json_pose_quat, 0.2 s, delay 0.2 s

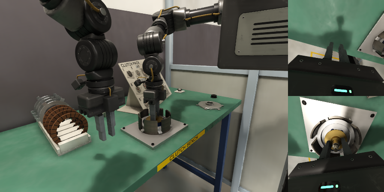R 379 23 61, 0 0 -100, 17 -98 0, 33. L 377 279 111, 0 0 -100, -11 -99 0, 19. Base. Camera 71 524 328, 56 -78 -29, -82 -57 -4
{"right": {"position": [0.379, 0.023, 0.061], "rotation": [0.001, 0.996, 0.087, 0.000], "gripper": 0.033}, "left": {"position": [0.377, 0.279, 0.111], "rotation": [0.000, 0.999, -0.054, 0.000], "gripper": 0.019}, "base": [0.000, 0.000, 0.000]}

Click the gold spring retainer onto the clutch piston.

{"right": {"position": [0.378, 0.022, 0.053], "rotation": [0.000, 0.996, 0.087, -0.001], "gripper": 0.000}, "left": {"position": [0.376, 0.279, 0.111]}}
